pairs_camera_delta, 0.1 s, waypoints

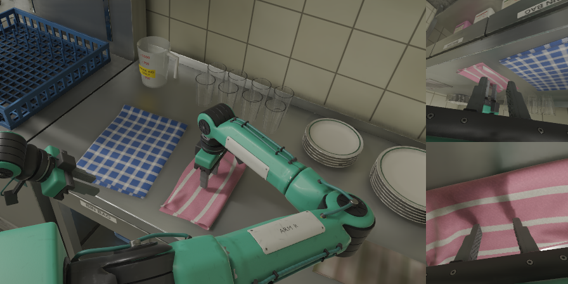R -11 98 1062, -10 72 69, -47 58 -67, 50. L -286 100 885, 56 36 74, -40 -67 63, 31. Camera 831, 9 -72 -69

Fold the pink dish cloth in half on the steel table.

R: position x=+0 y=+4 z=+4 rotation rx=+0.2 ry=+0.1 rz=+0.0 | L: position x=+0 y=+1 z=+0 rotation rx=+0.3 ry=+0.2 rz=+0.0
